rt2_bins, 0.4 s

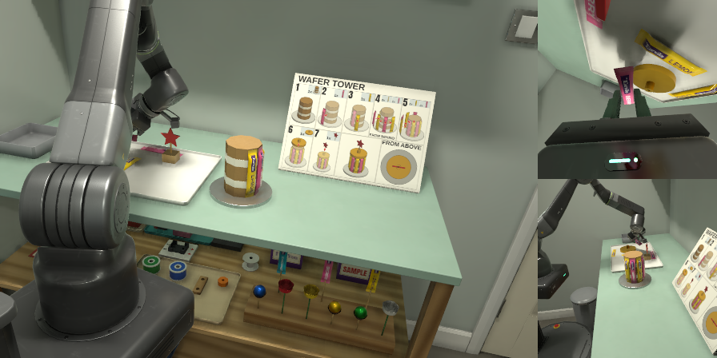R 559 392 92, -14 72 -68, -77 -51 -38, 23. Base. Camera -304 -429 561, 82 33 -46, 41 -91 9

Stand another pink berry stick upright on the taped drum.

0 104 83 138 148 78 144 213 128 128 128
